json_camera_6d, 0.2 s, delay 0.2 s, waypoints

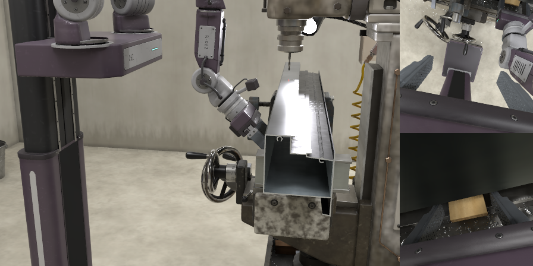R 202 48 1213, 71 70 4, -22 27 -94, 80. L 36 -318 1293, 0 96 27, -20 27 -94, 110. Camera 1326, -1 -96 -27
{"right": {"position": [0.202, 0.048, 1.213], "rotation": [0.666, -0.661, -0.345, -0.216, 0.271, -0.938], "gripper": 0.080}, "left": {"position": [0.036, -0.318, 1.293], "rotation": [0.979, 0.052, -0.198, -0.205, 0.269, -0.941], "gripper": 0.110}}

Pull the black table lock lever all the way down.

{"right": {"position": [0.154, 0.041, 1.218], "rotation": [0.707, -0.617, -0.346, -0.217, 0.276, -0.936], "gripper": 0.080}, "left": {"position": [0.036, -0.318, 1.293], "rotation": [0.979, 0.051, -0.198, -0.205, 0.269, -0.941], "gripper": 0.110}}
